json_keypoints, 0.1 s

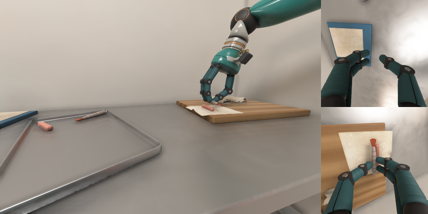R 511 -305 904, 5 35 -93, 13 92 36, 7, tips 0 -13 146, 12 11 147, -12 11 147. L 507 308 936, 19 0 -98, -98 1 -19, 21, tips 0 20 145, 12 -19 146, -12 -18 147. Base. Head -18 12. Camera 184 -29 959, 93 -30 -21, -31 -95 0
{"right": {"points": [504.6, -347.1, 1015.9, 508.8, -317.2, 898.9, 512.3, -291.9, 908.7], "thumb": [0.0, -13.4, 145.7], "index": [11.5, 11.0, 146.6], "middle": [-11.5, 11.2, 146.9]}, "left": {"points": [483.8, 308.8, 1053.5, 486.8, 308.4, 931.8, 527.0, 308.1, 939.7], "thumb": [0.0, 19.6, 145.3], "index": [11.5, -18.7, 146.4], "middle": [-11.5, -18.3, 146.5]}, "base": [0.0, 0.0, 0.000], "head": [-0.313, 0.209]}

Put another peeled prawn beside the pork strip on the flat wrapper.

{"right": {"points": [503.9, -345.7, 1011.9, 508.6, -312.5, 896.2, 511.2, -294.0, 903.4], "thumb": [0.0, -7.6, 143.2], "index": [11.5, 7.8, 145.5], "middle": [-11.5, 6.5, 145.2]}, "left": {"points": [483.7, 308.9, 1053.4, 486.3, 308.6, 931.7, 527.3, 308.2, 939.7], "thumb": [0.0, 19.7, 145.3], "index": [11.5, -19.1, 146.3], "middle": [-11.5, -18.4, 146.5]}, "base": [0.1, -0.1, 0.000]}
